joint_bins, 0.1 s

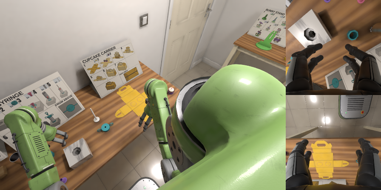R joints 29 -41 62 96 109 160 -10, 319 -331 152, 0 0 -100, 0 100 0, 126, tips 18 -74 147, 18 74 147, -18 74 147, -18 -74 147. L joints -9 30 -2 85 120 148 1, 565 116 124, 0 0 -100, 62 79 0, 58, tips 18 38 147, 18 -36 146, -18 -36 146, -18 36 146. Torso joints 842. Base. Camera 89 -51 822, 46 -42 -79, -67 -74 0

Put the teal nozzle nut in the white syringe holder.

128 128 128 128 128 128 128 255 128 128 128 128 128 128 128 128 128 128 128 128 132 129 126 127 131 124 161 122 128 128 128 128 128 128 128 128 128 128 128 128 128 128 128 128
